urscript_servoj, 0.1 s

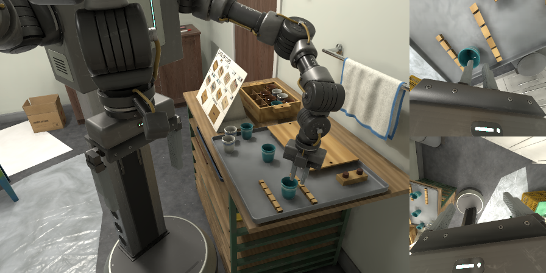R joints 114 34 -109 97 -83 19 151, 544 -275 430, 0 0 -100, 0 -100 0, 110. L joints 69 24 -99 66 -70 -6 55, 539 245 94, -10 -2 -99, 97 23 -10, 21. Torso joints 881. Base. Camera 863 -449 718, -62 58 -53, 71 70 -7
servoj([1.9847, 0.5901, -1.8957, 1.6930, -1.4439, 0.3279, 2.6386]) # right
rq_move(0) # right
servoj([1.2060, 0.4215, -1.7229, 1.1521, -1.2191, -0.1001, 0.9636]) # left
rq_move(205) # left
set_torso([0.881])
set_base([0.000, 0.000, 0.0000])

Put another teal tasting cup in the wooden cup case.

servoj([1.1866, 0.4090, -1.7298, 1.1165, -1.1944, -0.1022, 0.9421]) # left
set_base([0.000, 0.000, -0.0001])
